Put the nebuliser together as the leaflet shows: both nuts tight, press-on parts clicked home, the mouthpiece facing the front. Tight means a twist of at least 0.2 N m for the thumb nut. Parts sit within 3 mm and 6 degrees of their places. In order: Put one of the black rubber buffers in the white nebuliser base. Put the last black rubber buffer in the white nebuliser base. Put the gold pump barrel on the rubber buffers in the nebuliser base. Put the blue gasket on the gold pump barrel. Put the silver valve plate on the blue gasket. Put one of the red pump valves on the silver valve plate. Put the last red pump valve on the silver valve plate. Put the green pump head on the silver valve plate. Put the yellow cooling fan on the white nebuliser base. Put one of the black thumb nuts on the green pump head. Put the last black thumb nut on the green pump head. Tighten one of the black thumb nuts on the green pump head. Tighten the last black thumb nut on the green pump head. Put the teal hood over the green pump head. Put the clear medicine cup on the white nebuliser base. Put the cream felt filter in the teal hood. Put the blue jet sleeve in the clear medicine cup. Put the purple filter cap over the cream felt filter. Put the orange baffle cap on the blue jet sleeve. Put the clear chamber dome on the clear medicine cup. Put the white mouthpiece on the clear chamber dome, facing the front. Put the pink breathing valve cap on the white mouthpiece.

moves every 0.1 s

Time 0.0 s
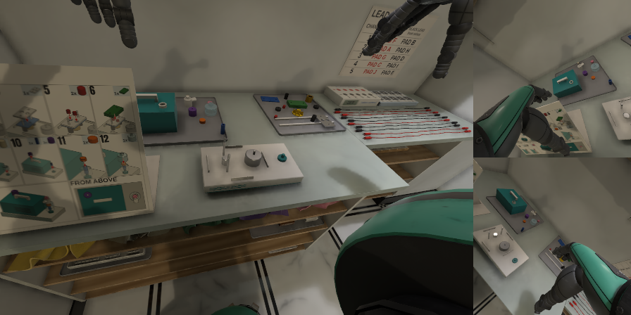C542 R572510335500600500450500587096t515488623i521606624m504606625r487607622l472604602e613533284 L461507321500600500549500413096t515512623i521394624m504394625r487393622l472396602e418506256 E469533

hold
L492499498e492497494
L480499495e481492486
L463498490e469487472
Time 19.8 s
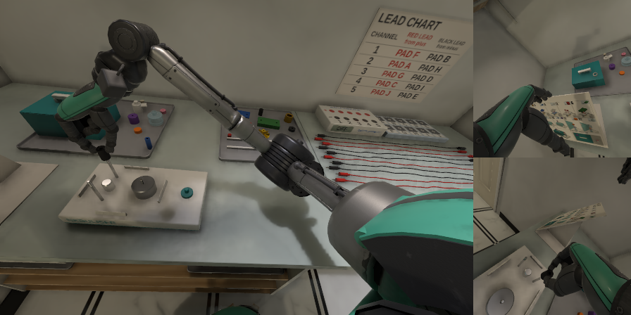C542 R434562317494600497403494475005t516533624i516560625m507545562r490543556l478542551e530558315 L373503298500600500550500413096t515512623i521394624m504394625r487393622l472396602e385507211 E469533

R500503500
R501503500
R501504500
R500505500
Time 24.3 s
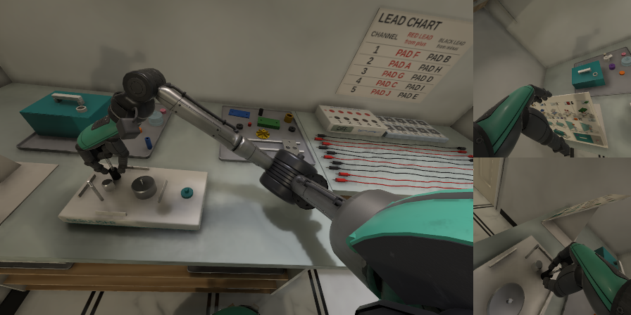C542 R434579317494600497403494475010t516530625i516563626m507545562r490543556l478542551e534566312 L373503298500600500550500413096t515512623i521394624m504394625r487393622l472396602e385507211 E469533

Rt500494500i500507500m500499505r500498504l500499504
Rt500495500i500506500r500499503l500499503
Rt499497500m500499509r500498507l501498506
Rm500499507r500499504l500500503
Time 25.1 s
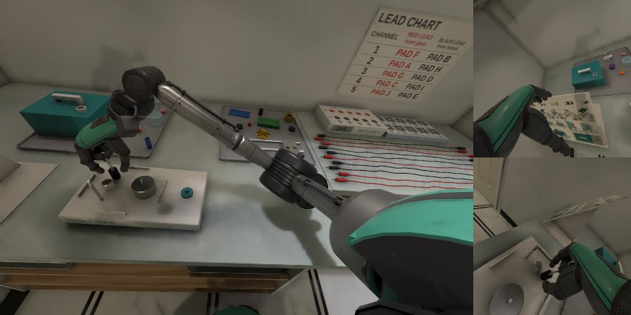C542 R434576317494600497403494475018t515524625i516570626m506544580r490540564l478540558e534565312 L373503298500600500550500413096t515512623i521394624m504394625r487393622l472396602e385507211 E469533

R502459501501501500500m500501504r500500502l501500501
R504447504501503500500m500499498r500500502
R516449515500506500500m500498496
R530463529500510500500l500499501
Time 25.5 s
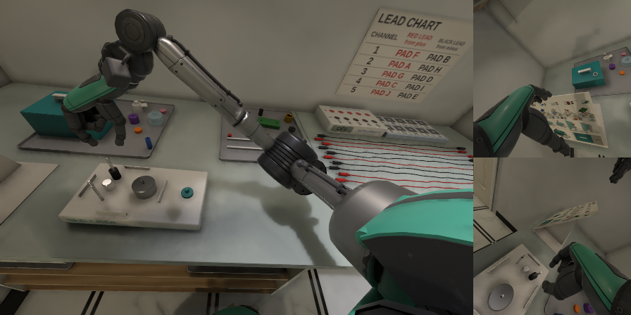C542 R439557322494600498402494481018t515524625i516570626m506543579r490540566l479540559e532557316 L373503298500600500550500413096t515512623i521394624m504394625r487393622l472396602e385507211 E469533

R542482541500514500500
R546495545500516499500m500500498
R547503546500517499500
R546506545500518499500
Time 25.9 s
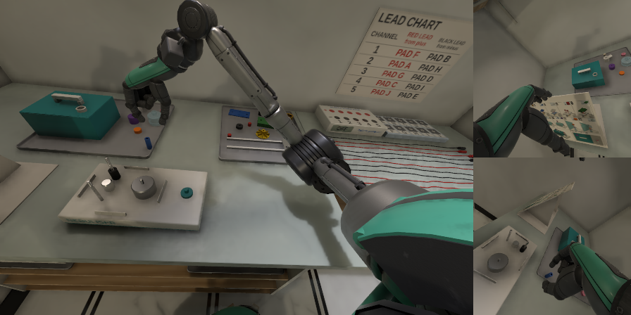C542 R457555340495600500400495504018t515524625i516570626m506543577r490540566l479539560e546556318 L373503298500600500550500413096t515512623i521394624m504394625r487393622l472396602e385507211 E469533

R546507545500520499500m500500498
R547507546500522499500
R547506546500522499500
R546506546500523499500m500501499
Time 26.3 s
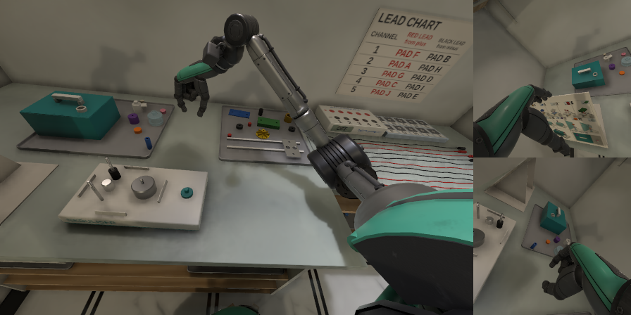C542 R476559359496600500406496534018t515524625i516570626m506543575r490540566l479539560e560557317 L373503298500600500550500413096t515512623i521394624m504394625r487393622l472396602e384507211 E469533

R546507545500523499500
R546507545500523499500
R546507546500523499500
R546506546500524499500
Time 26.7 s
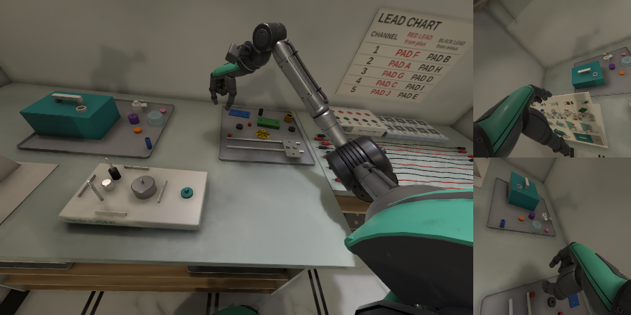C542 R495562379497600501422497563018t515524625i516570626m506544574r490540566l479539560e569555315 L373503298500600500550500413096t515512623i521394624m504394625r487393622l472396602e385507211 E469533

R547506546500523499500
R546507546500522499500
R546506546500521499500
R546506546500520500500
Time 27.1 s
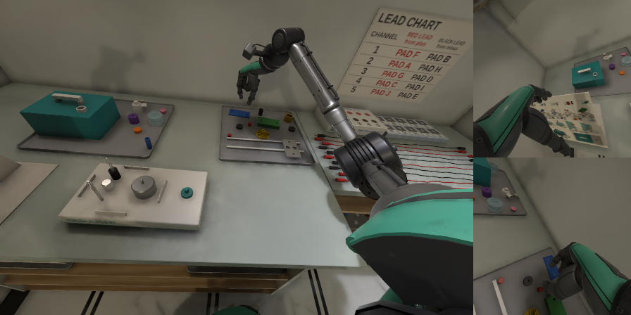C542 R515565398499600500445499584018t515524625i516570626m506544574r490540566l479539560e573552315 L373503298500600500550500413096t515512623i521394624m504394625r487393622l472396602e385507211 E469533

R546508546500519500500
R545512545500517499500
R539519540501515499500
R533528534501512499500
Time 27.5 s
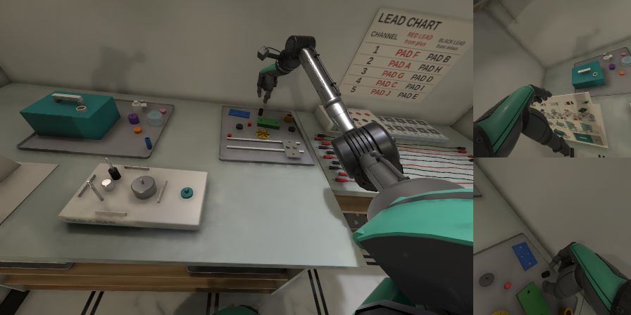C542 R532571415499600500466500594018t515524625i516570626m506544574r490540566l479539560e570548318 L373503298500600500550500413096t515512623i521394624m504394625r487393622l472396602e385507211 E469533

R522530523501508499500
R510525512501505500500
R502516504501503500500
R500508501
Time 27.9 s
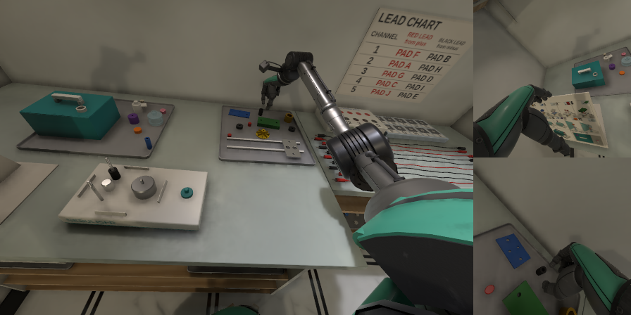C542 R537580420499600500473500596018t515524625i516570626m506544574r490540566l479539560e568549318 L373503298500600500550500413096t515512623i521394624m504394625r487393622l472396602e385507211 E469533

hold
hold
hold
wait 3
R499500500
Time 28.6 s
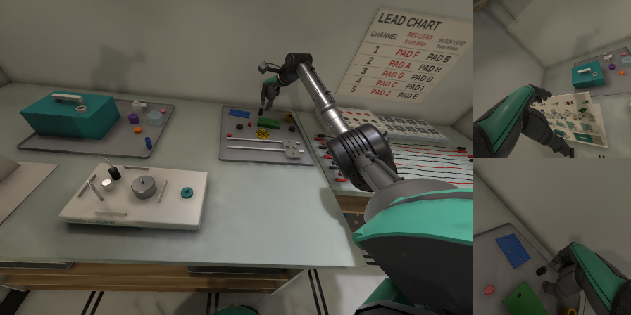C542 R537581420499600500473500596018t515524625i516570626m506544574r490540566l479539560e568550318 L373503298500600500550500413096t515512623i521394624m504394625r487393622l472396602e385507211 E469533

hold
hold
hold
R495505503
R491510507500500499500
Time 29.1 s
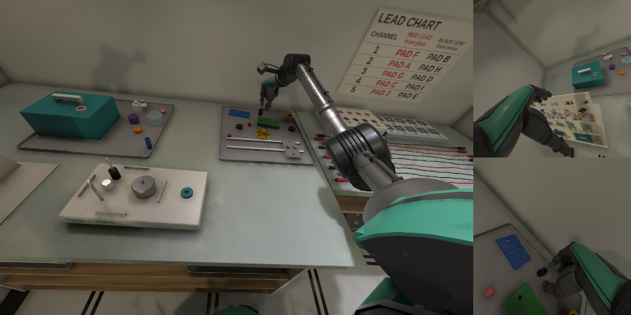C542 R535582421499600500473500596018t515524625i516570626m506544574r490540566l479539560e566549318 L373503298500600500550500413096t515512623i521394624m504394625r487393622l472396602e384507211 E469533

R492514506
R497513503
R500510500
R501504500
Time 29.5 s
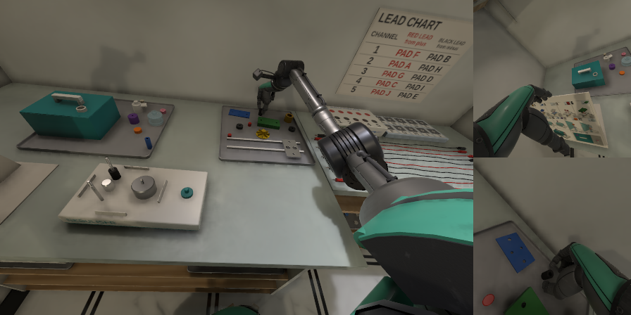C542 R534587422500600500472500596018t515524625i516570626m506544574r490540566l479539560e563550319 L373503298500600500550500413096t515512623i521394624m504394625r487393622l472396602e385507211 E469533

R500501500
hold
hold
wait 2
Rt500506500i499494500
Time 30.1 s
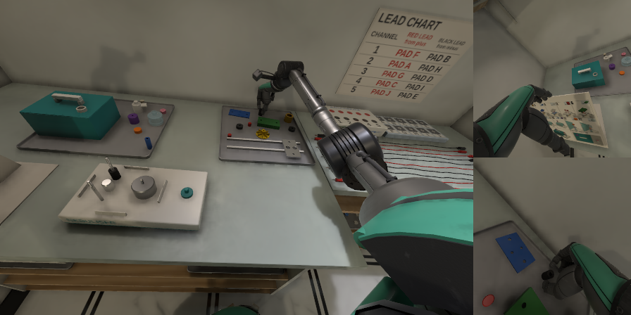C542 R534587422500600500473500596018t515524625i516570626m506544574r490540566l479539560e563550319 L373503298500600500550500413096t515512623i521394624m504394625r487393622l472396602e385507211 E469533

hold
Rt500506500i500494500
Rt500505500i501493500
Rt500504500i501493500
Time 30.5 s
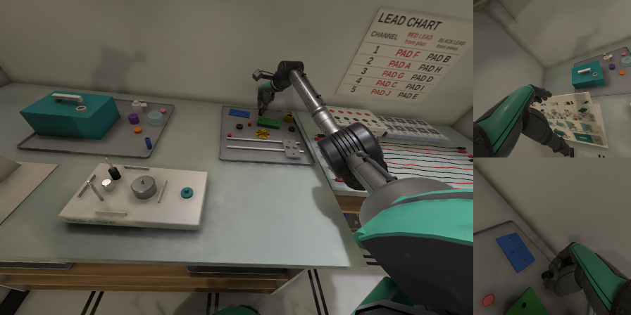C542 R534587422500600500473500596008t515531625i515563626m506544574r490540566l479539560e563550319 L373503298500600500550500413096t515512623i521394624m504394625r487393622l472396602e385507211 E469533

Rt500505500i501493500
Rt500503499i500496499
Rt501508498i501492497m500500498r500500498l500501498
Rt501512496i502488495m500500497r500500497l501500497
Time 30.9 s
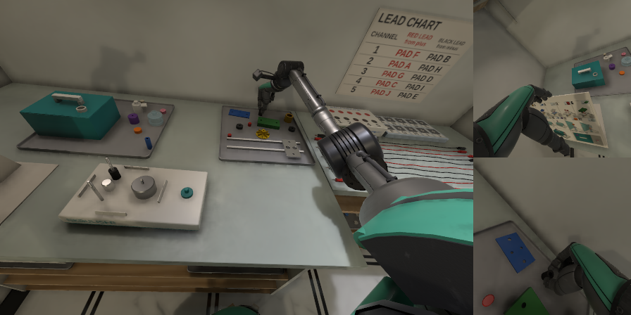C542 R534587422500600500473500596006t515531625i516560626m506544574r490540566l479539559e563550319 L373503298500600500550500413096t515512623i521394624m504394625r487393622l472396602e385507211 E469533

hold
Rt501514496i502487496m500500497r500500497l501501497
Rm500500497r500500497l501500497
Rt501513496m500500497
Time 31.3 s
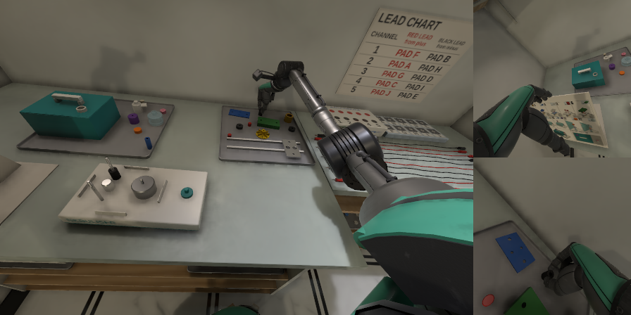C542 R534587422500600500473500596005t515532625i516559626m506544570r490540562l479540555e563550319 L373503298500600500550500413096t515512623i521394624m504394625r487393622l472396602e385507211 E469533

Rm500500497r500500497l500500498
hold
R500492499m500500497r500501497l500500498
R500479499499499500500
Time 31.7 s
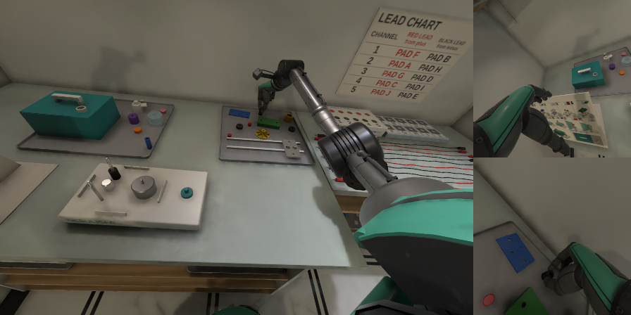C542 R534585422500600500472500596005t515532624i516559626m506544567r491540558l479540553e563550319 L373503298500600500550500413096t515512623i521394624m504394625r487393622l472396602e385507211 E469533

R495466490500496500500m500500497l500501498e509491501
R485459475500491500500m500500497r499501499e519497496
R477463460500487500500
R470472450500484500500
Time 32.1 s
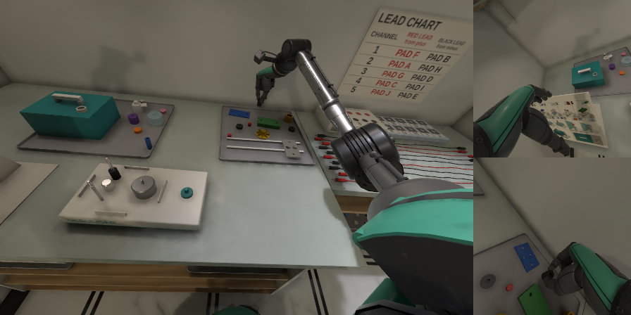C542 R527570411500600501460499592005t515532624i516559626m506545563r490541557l479541551e570549318 L373503298500600500550500413096t515512623i521394624m504394625r487393622l472396602e385507211 E469533

R466483444499482500500r500501499l500501499
R465489442499480500500
R465491441499478500500
R465492441499477500500
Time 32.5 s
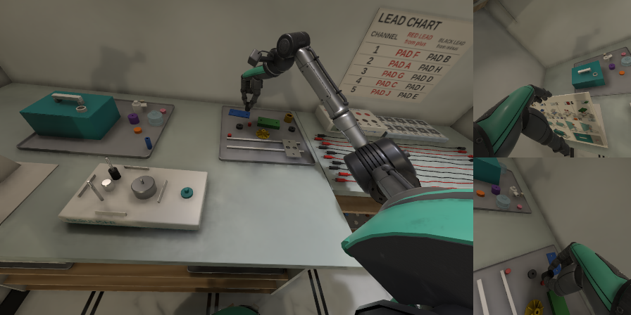C542 R513565387500600501436499577005t515532624i516559626m506545563r490542556l478542551e578553313 L373503298500600500550500413096t515512623i521394624m504394625r487393622l472396602e385507211 E469533

R464492441499476500500
R464491441499474501500
R463491442499473501500
R462491443499473500500e491503503
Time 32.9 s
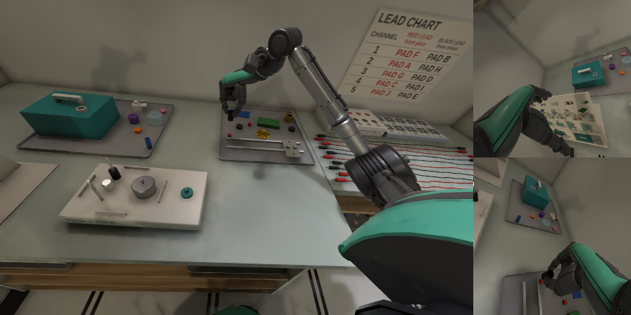C542 R498561364499600501413498549005t515532624i516559626m506545563r490542556l478542551e579556311 L373503298500600500550500413096t515512623i521394624m504394625r487393622l472396602e385507211 E469533

R460491444499473500500
R459490445499473500500
R457490447499474501500
R455489448499474501500
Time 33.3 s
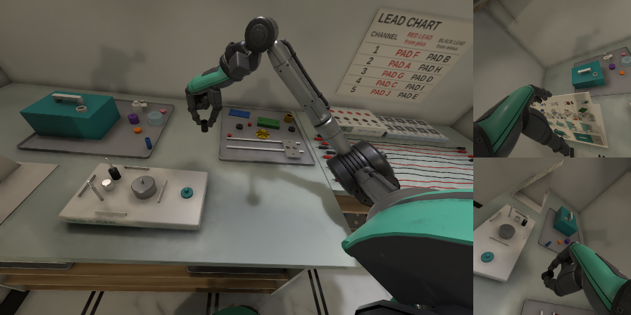C542 R481557342498600501401498515005t515532624i516559626m506545563r490542556l478542551e571557314 L373503298500600500550500413096t515512623i521394624m504394625r487393622l472396602e385507211 E469533

R453489450499474500500
R452487453499475500500
R450487455499477501500
R449487457499479501500
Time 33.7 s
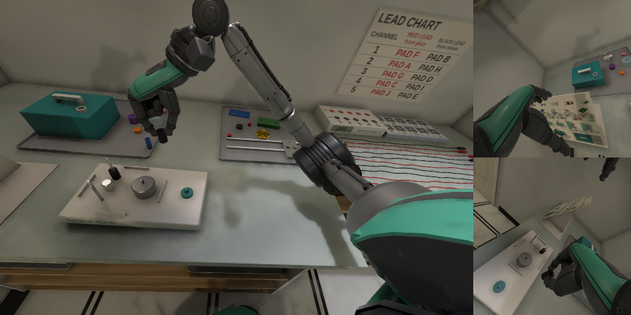C542 R461552322498600499402498480005t515532624i516559626m506545563r490542556l478542551e552557318 L373503298500600500550500413096t515512623i521394624m504394625r487393622l472396602e385507211 E469533

R447488459500480501500
R447490460500482501500
R450500462500484501500
R457515467500487501500t503513496m500501499r500501500
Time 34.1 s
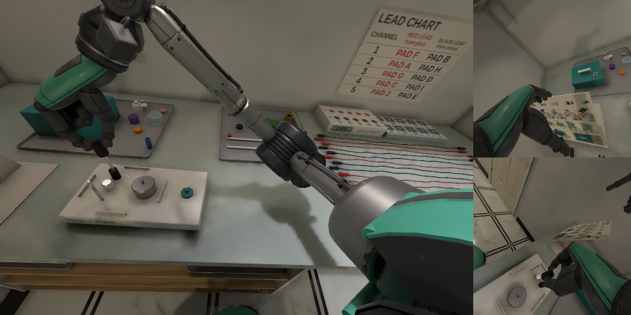C542 R440550306498600499410498456005t515532624i516559626m506545563r490542556l478542551e530552317 L373503298500600500550500413096t515512623i521394624m504394625r487393622l472396602e385507211 E469533

R470525477500491501500
R485526489499495501500
R496520498499498501500
R500511501
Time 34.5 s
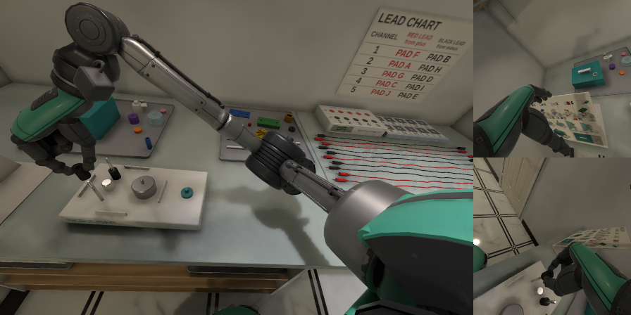C542 R434559301498600498414497450005t516532624i516559626m506546562r490543556l478542551e525556314 L373503298500600500550500413096t515512623i521394624m504394625r487393622l472396602e385507211 E469533

Rt500512496
hold
hold
hold
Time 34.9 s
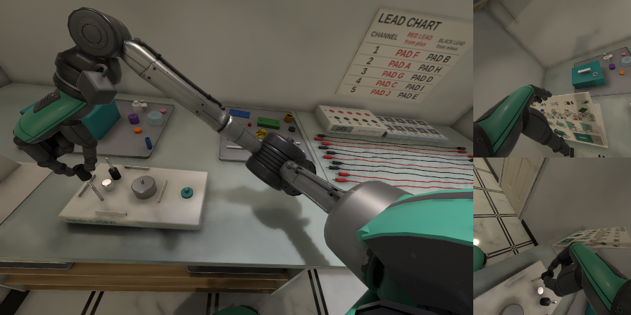C542 R434560301497600498413497450005t516532624i516559626m506546562r490543556l478542551e525557314 L373503298500600500550500413096t515512623i521394624m504394625r487393622l472396602e385507211 E469533

R501500500
hold
R500501500
R500502500499500501500
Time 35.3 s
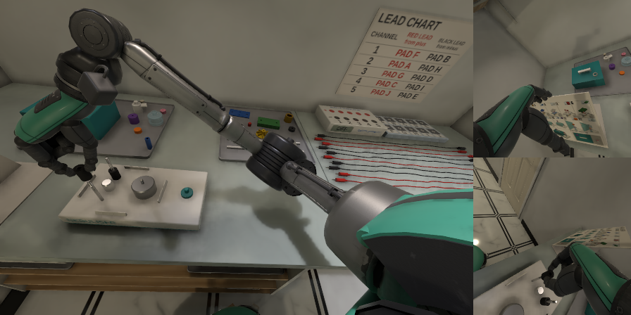C542 R434560301497600498413496450006t515532624i516559626m506546562r490543556l478542551e525557314 L373503298500600500550500413096t515512623i521394624m504394625r487393622l472396602e385507211 E469533

R500503499
R500503499
R500503500
R500503500
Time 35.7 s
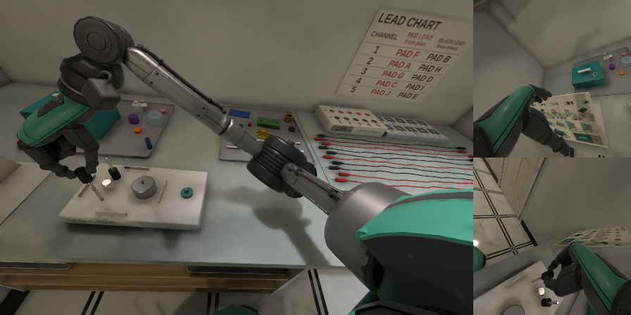C542 R434562301496600497413495450006t515532624i516559626m506546562r490543556l478542551e526558313 L373503298500600500550500413096t515512623i521394624m504394625r487393622l472396602e385507211 E469533

R500503500
R500502500
R501502500
R501503500
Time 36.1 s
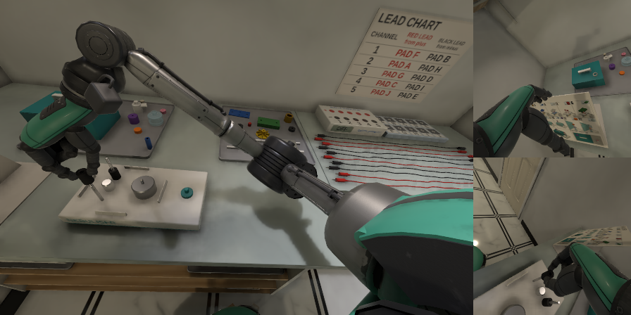C542 R434563301496600497413495450006t515532624i516559626m506546562r490543556l478542551e526558313 L373503298500600500550500413096t515512623i521394624m504394625r487393622l472396602e385507211 E469533

R500504499
R500504499
R500505500
R500505500
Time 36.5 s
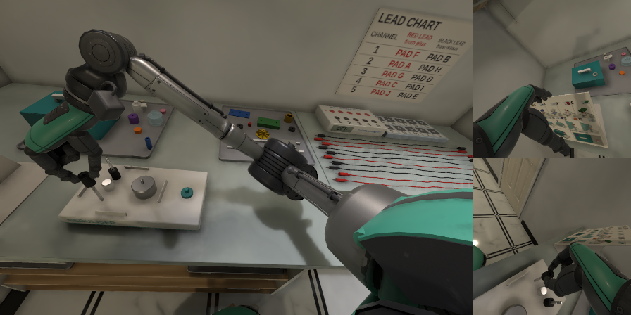C542 R434565301496600497413495450005t515532624i516559626m506546562r490543556l478542551e527559313 L373503298500600500550500413096t515512623i521394624m504394625r487393622l472396602e385507211 E469533

R500505500
R500505500
R500505500
R500505500
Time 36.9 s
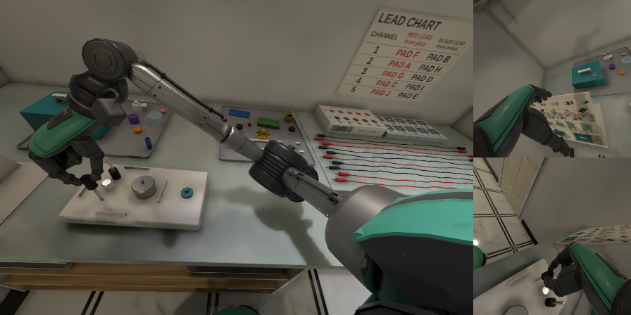C542 R434567301496600497413495450005t515532624i516559626m506546562r490543556l478542551e527561313 L373503298500600500550500413096t515512623i521394624m504394625r487393622l472396602e385507211 E469533

R500505499
R500506499
R500506500
R500505500
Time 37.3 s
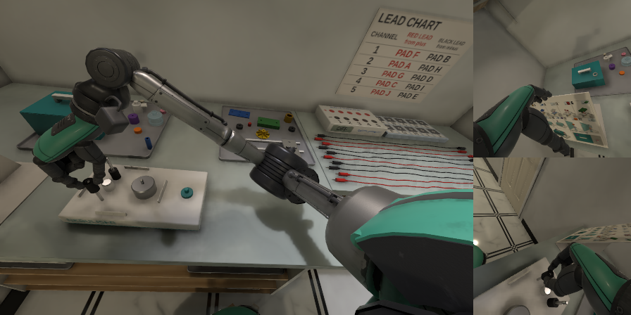C542 R434570301496600497413495450005t515532624i516559626m506546562r490543556l478542551e528562312 L373503298500600500550500413096t515512623i521394624m504394625r487393622l472396602e385507211 E469533

R500505500
R500505499
R501505499
R501505500
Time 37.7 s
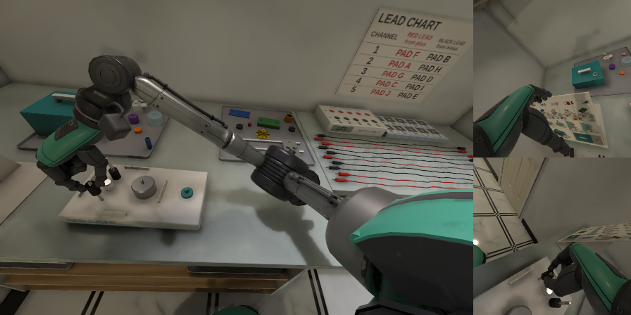C542 R434572301496600497413495450006t515532624i516559626m506546562r490543556l478542551e529563312 L373503298500600500550500413096t515512623i521394624m504394625r487393622l472396602e385507211 E469533

R500506500
R500506500
R500505500
R500505500
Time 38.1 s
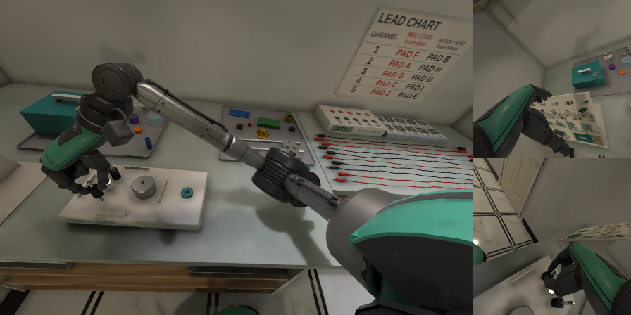C542 R434574301496600497413495450006t515532624i516559626m506546562r490543556l478542551e529564311 L373503298500600500550500413096t515512623i521394624m504394625r487393622l472396602e385507211 E469533

R500505500
R500506500
R500505500
R500505500
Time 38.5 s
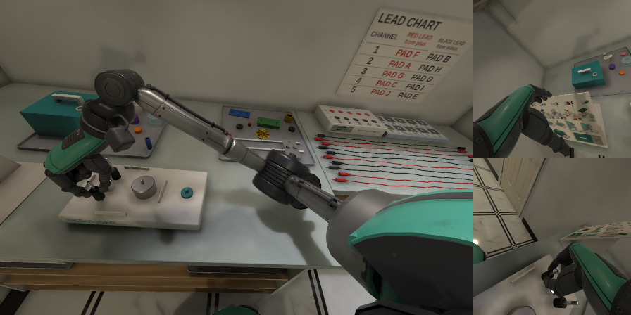C542 R434576301496600497413495450006t515532624i516559626m506546562r490543556l478542551e530565311 L373503298500600500550500413096t515512623i521394624m504394625r487393622l472396602e385507211 E469533

R500505500
R500504499
R500503499
R500503500
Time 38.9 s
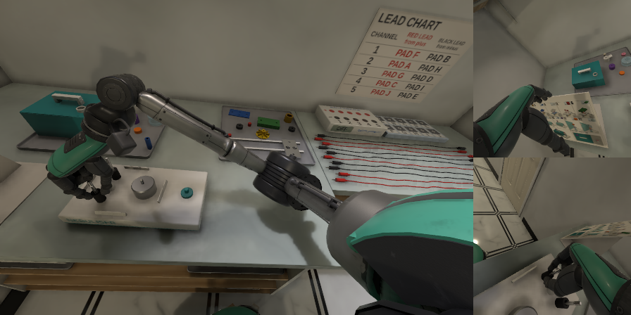C542 R434578301496600497413495450006t515532624i516559626m506546562r490543556l478542551e530566311 L373503298500600500550500413096t515512623i521394624m504394625r487393622l472396602e385507211 E469533

R500503500
R500503500
R500500500
hold
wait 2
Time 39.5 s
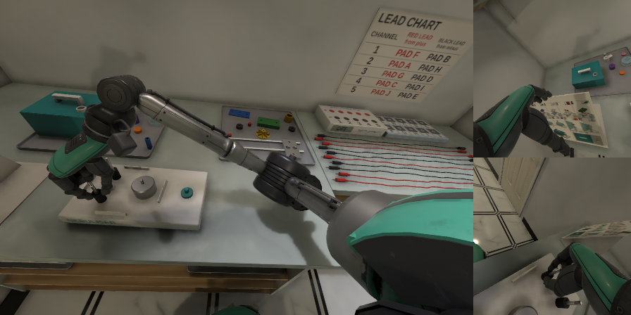C542 R434579301496600497413495450006t515532624i516559626m506546562r490543556l478542551e530566311 L373503298500600500550500413096t515512623i521394624m504394625r487393622l472396602e385507211 E469533

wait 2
R501499499t500509498i501490497
Rt500503499i500497499
Rt500499500i500501500
Rt500499500i500501500
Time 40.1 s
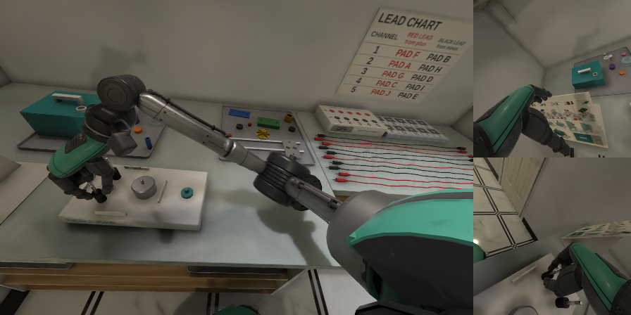C542 R434578301496600497413495450008t515530624i516560626m506546562r490543556l478542551e531566310 L373503298500600500550500413096t515512623i521394624m504394625r487393622l472396602e385507211 E469533

Rt500498500i500502500
Rt500498500i500502500
Rt500495500i499507500m500499502r500499501l500499501
Rt500490500i499512499m500498507r500500503
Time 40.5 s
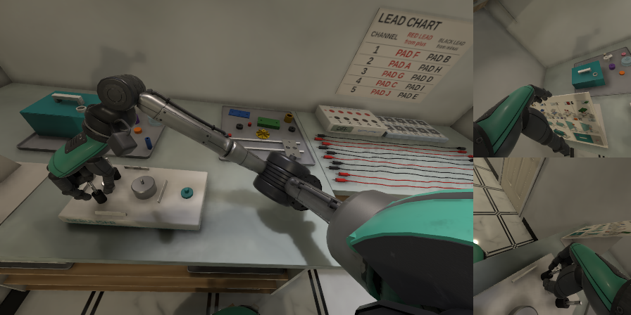C542 R434578301496600497413495450014t515527625i515565626m506545563r490542557l478541551e530566310 L373503298500600500550500413096t515512623i521394624m504394625r487393622l472396602e385507211 E469533

Rt500486500i499515499r500499504l500499504
Rt500490500m500499511r500499503l500499504
Rt500495500i500506500m500501509r500497504l501499506
R500501499500499500500m500502509r500498504
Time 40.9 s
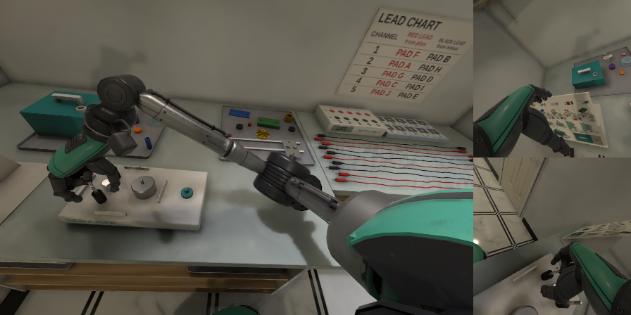C542 R434578301496600497413495450031t515515625i515578625m506544574r490540562l478540557e531566310 L373503298500600500550500413096t515512623i521394624m504394625r487393622l472396602e385507211 E469533

Rm500501507l500500503
R500499500500500500500r500500502l500500502
R500497500m500500504r500500502
R500486500m500500503
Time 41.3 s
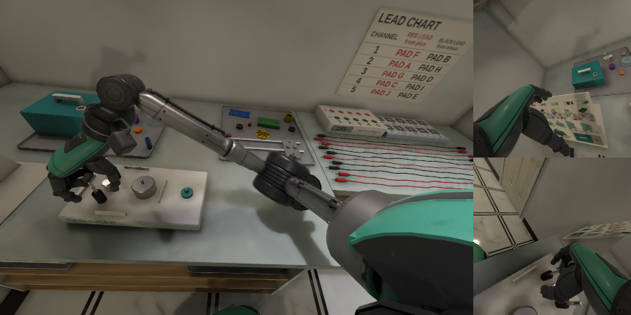C542 R434578301497600497414495450031t515515625i515578625m506544580r490540565l478539559e530566311 L373503298500600500550500413096t515512623i521394624m504394625r487393622l472396602e385507211 E469533

R502472500m500499501r500500502
R507458505500503500500m500498498
R516455512500506500500m500499496
R531470526500510500500
